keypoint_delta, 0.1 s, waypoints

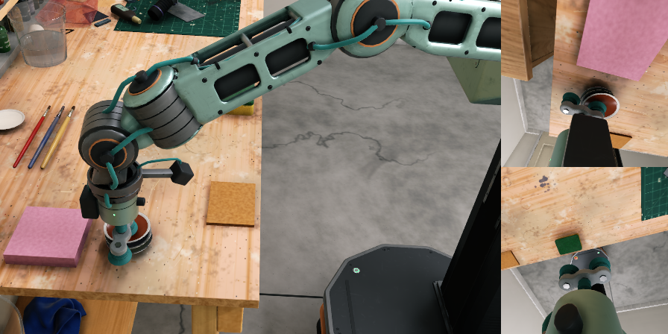R 2 395 1059, 0 100 0, 2 0 100, 40. L -150 601 562, -1 100 0, 2 0 100, 40. Camera 1547, 3 62 78, 100 -5 0

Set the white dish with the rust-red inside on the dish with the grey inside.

R500500500 L500492500501499500502500500
